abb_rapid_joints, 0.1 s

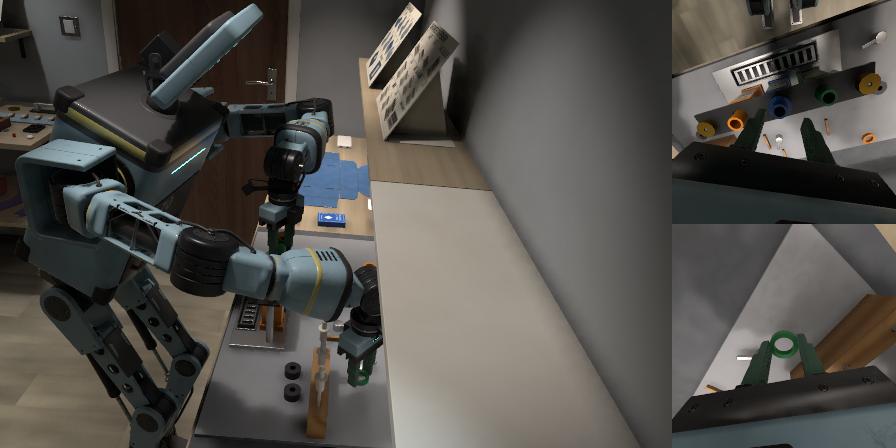R joints 115 27 -110 60 -80 74 61, 635 -250 64, 0 0 -100, -49 -87 0, 36. L joints 123 10 -93 105 98 -87 75, 393 -27 191, 1 0 -100, 33 95 0, 50. Torso joints 430. Base. Camera 692 -1065 831, -15 87 -47, 97 21 8
T_ROB_R: MoveAbsJ [114.7,27.0,-109.7,59.9,-79.6,73.5,60.9], vmax, fine, tool0;
T_ROB_R: g_MoveTo 35.9;
T_ROB_L: MoveAbsJ [123.3,10.2,-92.7,105.0,98.0,-86.8,75.3], vmax, fine, tool0;
T_ROB_L: g_MoveTo 49.7;
Set_torso [429.5];
Set_base [0.0,0.0,0.0];

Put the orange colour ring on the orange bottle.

T_ROB_R: MoveAbsJ [116.7,24.8,-109.4,65.2,-80.1,74.4,69.2], vmax, fine, tool0;
T_ROB_R: g_MoveTo 0.7;
T_ROB_L: MoveAbsJ [123.1,14.2,-92.6,105.7,97.9,-87.4,73.1], vmax, fine, tool0;
T_ROB_L: g_MoveTo 53.7;
Set_base [-0.1,-0.1,0.0];
